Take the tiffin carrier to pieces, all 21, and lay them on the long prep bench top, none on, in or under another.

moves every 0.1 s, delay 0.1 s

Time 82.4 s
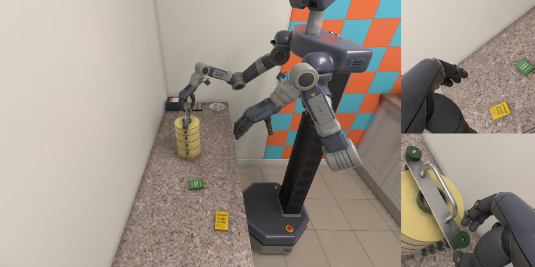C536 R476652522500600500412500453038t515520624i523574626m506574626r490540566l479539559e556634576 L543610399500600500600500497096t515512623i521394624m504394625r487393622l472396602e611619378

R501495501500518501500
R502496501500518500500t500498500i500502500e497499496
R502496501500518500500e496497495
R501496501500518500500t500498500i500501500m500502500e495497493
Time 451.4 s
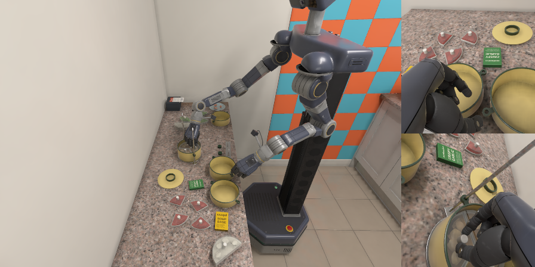C536 R485700493500600500462500407003t515533625i516559626m506543574r490540566l479539560e556639561 L538690433474588539584500555018t515477625i515430626m506457574r490460566l479461560e643648462

Rt500504498i500494498
Rt501510496i502488495m500500498r500500498l500500498
Rt502517494i503483493m500500497r500500497l501500497
R501499500t502519493i503483493m500500497
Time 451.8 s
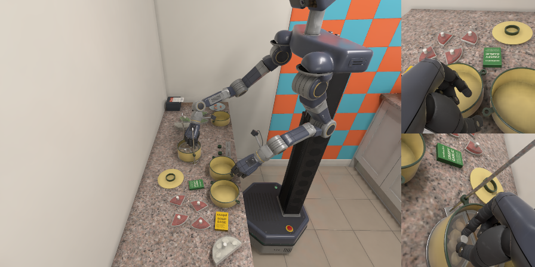C536 R485700493500600500462500407001t515534624i516557626m506543572r490540564l479539558e556639561 L538690433474588539584500555018t515477625i515430626m506457574r490460566l479461560e643648462

R501492500m500500497r500500497l501501497
R501485500m500500497r500500497e496495506
R501480500t502517494m500500497l500500498
R501479501i503483493m500500497r500500497l500500498
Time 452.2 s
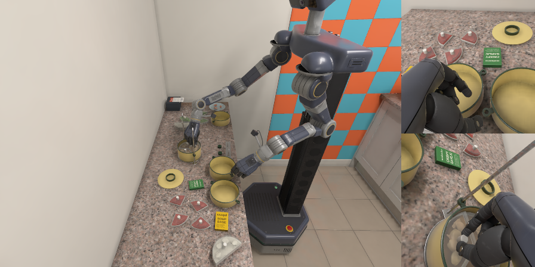C536 R485695493500600500462500407001t515535624i516557626m506544569r490540561l479540555e555638563 L538690433474588539584500555018t515477625i515430626m506457574r490460566l479461560e643648462

R500479501
R500480501m500500497r500501497l500501498
R501480499
R501480499m500500497r500501498l500501498
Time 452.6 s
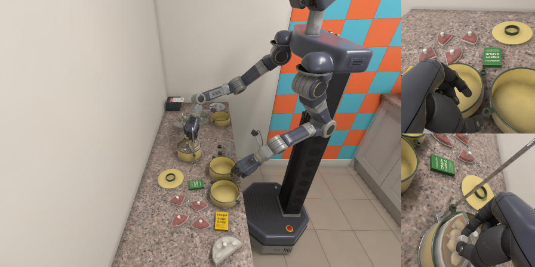C536 R485688494500600500462500407001t515535624i516557626m506544566r490541558l479540553e555637564 L538690433474588539584500555018t515477625i515430626m506457574r490460566l479461560e643648462

R501481500
R502484500
R502491500m500501499r500501499l500501499
R501496500
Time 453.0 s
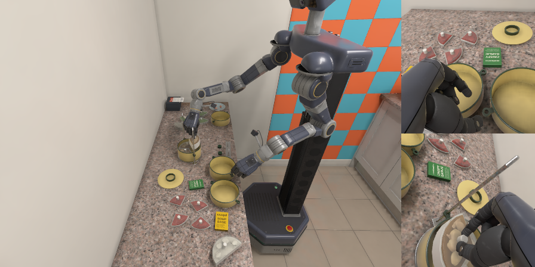C536 R485680493500600500462500407001t515535624i516557626m506544564r490541557l478541551e553635566 L538690433474588539584500555018t515477625i515430626m506457574r490460566l479461560e643648462

hold
Rr499501499
R502499501
R508499503500501500500
R515499506500503500500
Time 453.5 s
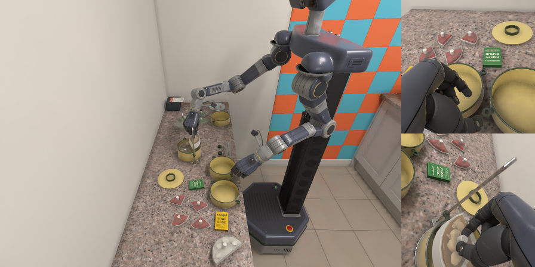C536 R486680494500600500462500408001t515535624i516557626m506545563r490543556l478542551e554636566 L538690433474588539584500555018t515477625i515430626m506457574r490460566l479461560e643648462

R521499509500504500500
R525499511500504500500
R526499511500505500500e521512514
R526499510501505499500
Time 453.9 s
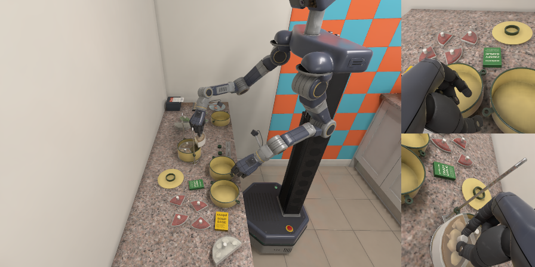C536 R495680498500600500457499410001t515535624i516557626m506545563r490543556l478542551e561641571 L538690433474588539584500555018t515477625i515430626m506457574r490460566l479461560e643648462

R526499512501505499500
R524500516500506500500
R520501521500507500500
R515502526500508500500
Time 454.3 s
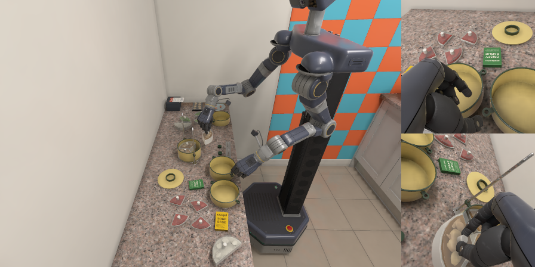C536 R505680504500600500448500414001t515535624i516557625m506545563r490543556l478542551e572647575 L538690433474588539584500555018t515477625i515430626m506457574r490460566l479461560e643648462

R506503530500509500500
R498503531500509499500
R492503532501509499500
R490503532501509500500e507500507
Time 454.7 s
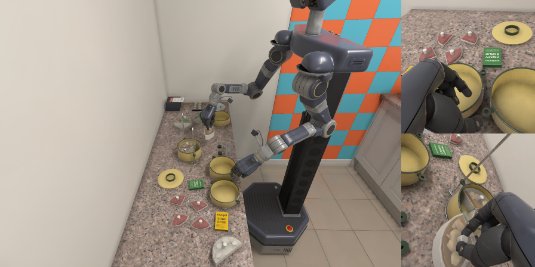C536 R506682519500600500436500423001t515535624i516557625m506545563r490543556l478542551e585652577 L538690433474588539584500555018t515477625i515430626m506457574r490460566l479461560e643648462

R489503532500509500500
R488503531500509500500
R489502531501509500500
R490502531501509500500
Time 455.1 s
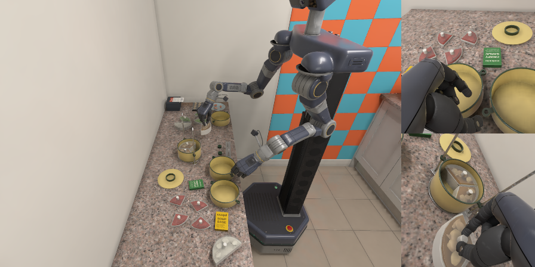C536 R501684533500600500426500433001t515535624i516557625m506545563r490543556l478542551e588652579 L538690433474588539584500555018t515477625i515430626m506457574r490460566l479461560e643648462

R490502532500509500500
R491502531500508500500
R491502531500509500500
R491502530500509501500
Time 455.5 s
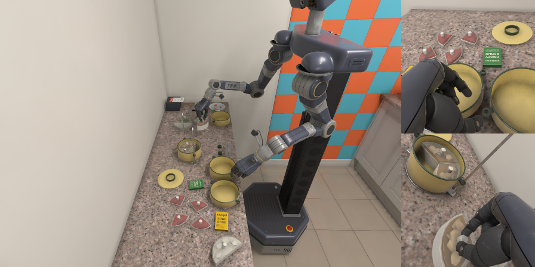C536 R496685547501600500417500444001t515535624i516557625m506545563r490543556l478542551e589652581 L538690433474588539584500555018t515477625i515430626m506457574r490460566l479461560e643648462

R491506527501508501500
R492510523501506500500e500497505
R495515515500504500500e501498503
R498518508500503500500e502501499
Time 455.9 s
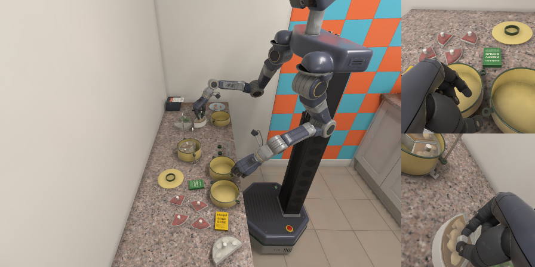C536 R493690558500600500412500452001t515535624i516557625m506545563r490543556l478542551e590651582 L538690433474588539584500555018t515477625i515430626m506457574r490460566l479461560e643648462

R500519502
R501517500
R502515499
R502513499
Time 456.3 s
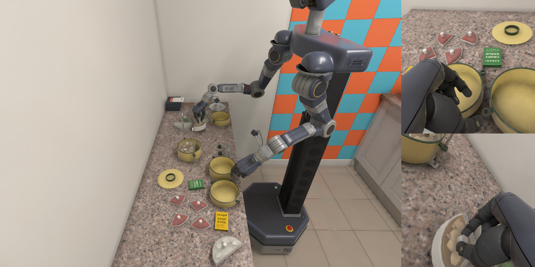C536 R493698559501600500412501453001t515535624i516557625m506545563r490543556l478542551e591652581 L538690433474588539584500555018t515477625i515430626m506457574r490460566l479461560e643648462

R501507500
R501501500
hold
hold
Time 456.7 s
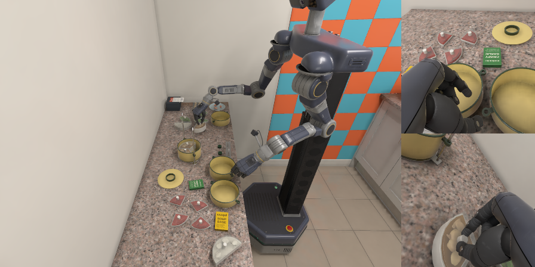C536 R493701559500600500412500453001t515535624i516557625m506545563r490543556l478542551e591652580 L538690433474588539584500555018t515477625i515430626m506457574r490460566l479461560e643648462

hold
hold
R500498499
hold
hold
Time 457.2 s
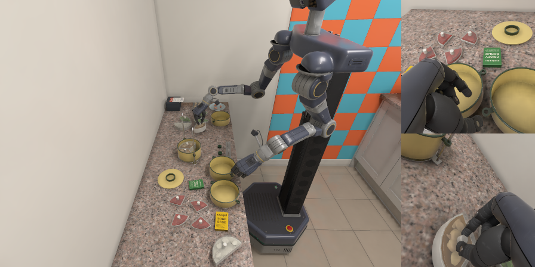C536 R492700558500600500412500453001t515535624i516557625m506545563r490543556l478542551e591652580 L538690433474588539584500555018t515477625i515430626m506457574r490460566l479461560e643648462

hold
R501501500
R501503500
R501504499
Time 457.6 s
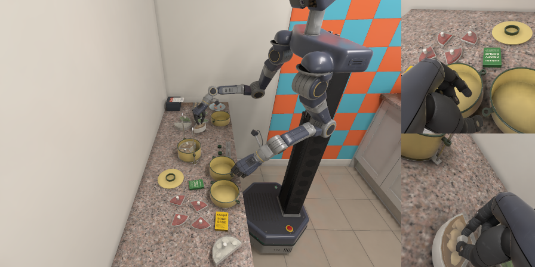C536 R492701559500600500412500453001t515535624i516557625m506545563r490543556l478542551e591652580 L538690433474588539584500555018t515477625i515430626m506457574r490460566l479461560e643648462

R501504499
R501503499
R501502499
R501501499
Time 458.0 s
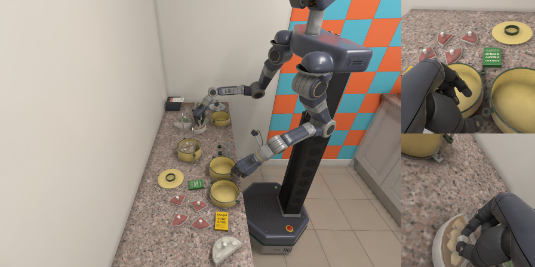C536 R492703558500600500412500453001t515535624i516557625m506545563r490543556l478542551e591653580 L538690433474588539584500555018t515477625i515430626m506457574r490460566l479461560e643648462

hold
hold
Rt501509497i502491497 L497498507498503500500
R501499499t500499500i500499500 L492496516495506499500
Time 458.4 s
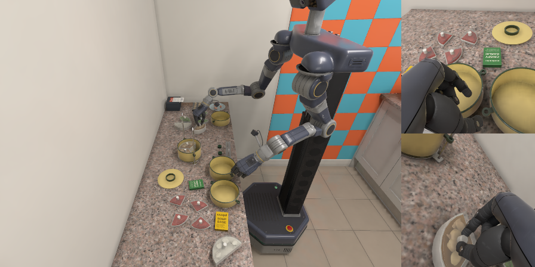C536 R492703558500600500412500453001t515534624i516557625m506545563r490543556l478542551e591653580 L538690434475589539585500553018t515477625i515430626m506457574r490460566l479461560e643648461

R501492500t500499500i500501500 L488494524491508499500
R501484500 L485494530489510499500
R501478500t500499500i500501500 L483493534488512499500
R501477500t500494500i499508500m500499503r500499502l500499502 L483493535488512498500t500499500
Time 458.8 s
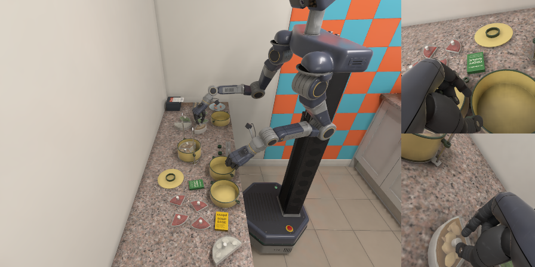C536 R492699558500600500412500453003t515533624i516558625m506545563r490543556l478542551e591652580 L532688445481594529591505542018t515477625i515430626m506457574r490460566l479461560e642649459

R501480501t500492500i499510500m500498504r500499503 L483493535488512498500
R501485501m500499507r500498507l501498506 L482494535487512499500
R501491500m500500504l501499503 L482494535487512499500
Ri500502500m500500503r500500503l501497504 L483494536488512498500i500501500
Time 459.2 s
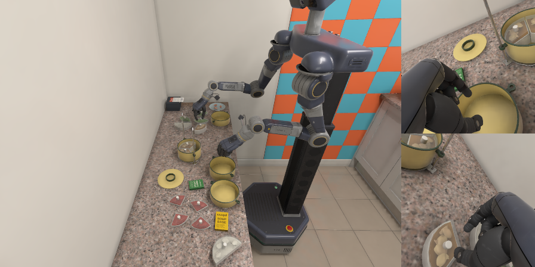C536 R493691559500600500411500453015t515525624i515568626m507543569r490540562l479540556e590651582 L523685462488599511597509520017t515476625i515430626m506457574r490460566l479461560e630656450

Rm500500502r500500502l501499503 L483494536488512498500
Rm500500502r500500502 L482495536488513498500
Rm500500502 L483494535488513498500
Rm500500502r500500502l500500501 L483494534488512499500t500499500i500501500
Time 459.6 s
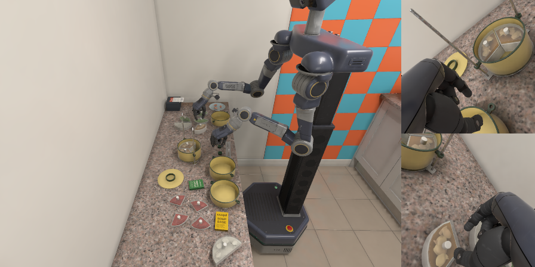C536 R492691558500600500412500453016t515525624i515569626m507543571r490540564l479539559e590651582 L515683478492599493600508499017t515476625i515430626m506457574r490460566l479461560e609661442

Rm500500502 L483495535488512499500
Rm500500502l500500501 L482495535488512498500
L478495532488512498500
L473496528489511499500
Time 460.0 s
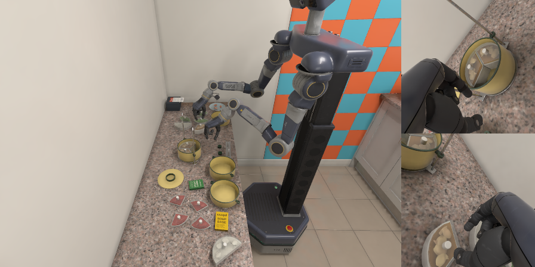C536 R493691559500600500412500453016t515525624i515569626m507543574r490540566l479539560e590651582 L506681492491597475598504480016t515475625i515431626m506457574r490460566l479461560e583658442

L470498517492508499500
L468501505496506499500
L469503496499503500500
L471504490
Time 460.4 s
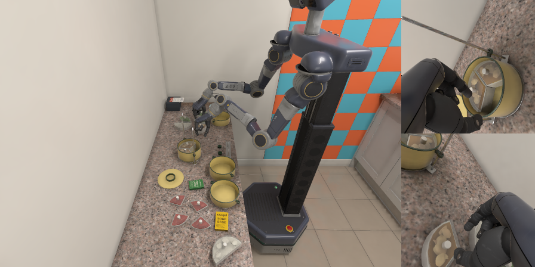C536 R492691559500600500412500453016t515525624i515569626m507543574r490540566l479539560e590651582 L492681496490594467596500471016t515475625i515431626m506457574r490460566l479461560e569652445

L471505487
L470505487e484491496
L471505488
L473506488i500501500
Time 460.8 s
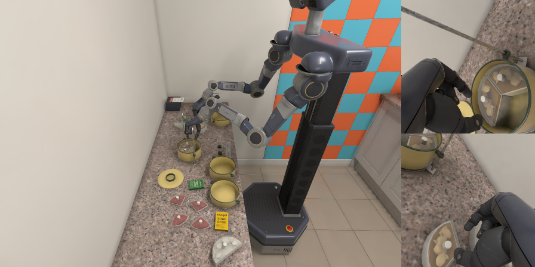C536 R493691559500600500412500453016t515525624i515569626m507543574r490540566l479539560e590652582 L478683491490594468596500471016t515475625i515431626m506457574r490460566l479461560e562648444

L479512490
L486517491
L494518494
L500515497
